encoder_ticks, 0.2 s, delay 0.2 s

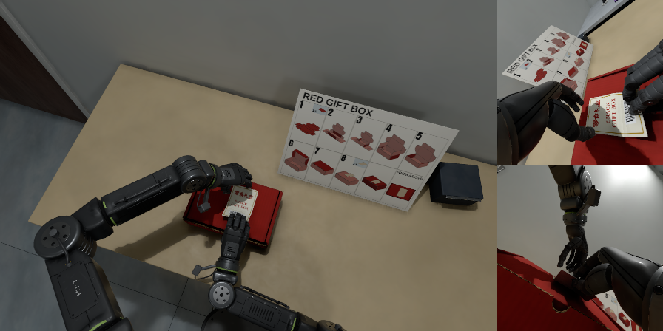R joints 19 -2 -78 91 104 80 -90, 440 132 103, 85 6 -52, 52 -9 85, 0, tips 13 35 104, 18 43 105, 3 44 105, -10 44 101, -23 40 92. L joints 67 54 -78 103 85 -46 -15, 523 140 119, 5 -7 -100, -51 86 -9, 40, tips 13 -12 105, 18 -68 106, 4 -62 105, -11 -59 102, -23 -61 92. Torso joints 708. Base. Camera 220 43 1027, 38 8 -92, 21 -98 0
2269,2021,1160,3087,3235,2957,1022,0,13,35,104,18,43,105,3,44,105,-10,44,101,-23,40,92,2807,2658,1164,3222,3016,1530,1873,40,13,-12,105,18,-68,106,4,-62,105,-11,-59,102,-23,-61,92,708,0,0,2048

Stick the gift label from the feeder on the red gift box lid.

2266,2018,1159,3077,3230,2961,1028,0,15,44,101,17,37,102,4,41,103,-10,43,101,-23,40,92,2798,2621,1155,3211,2984,1538,1897,26,13,-20,105,18,-60,106,4,-54,105,-11,-53,102,-23,-53,92,708,0,0,2048
